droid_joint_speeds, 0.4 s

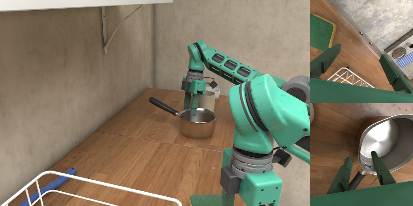R joints 50 -3 51 62 139 141 72, 364 -583 53, 17 16 -97, -15 98 13, 48. L joints -23 12 28 78 106 163 130, 475 31 87, 0 0 -100, 0 100 0, 104. Torso joints 330. Base. Camera 716 387 483, -20 -91 -35, -98 21 0

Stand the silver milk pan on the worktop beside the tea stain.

[0.05, -0.03, 0.40, -0.14, -0.39, 0.49, -0.38, 0.15, 0.00, 0.00, 0.00, 0.00, 0.00, 0.00, 0.00, 0.00, 0.000, 0.000, 0.000, 0.000]
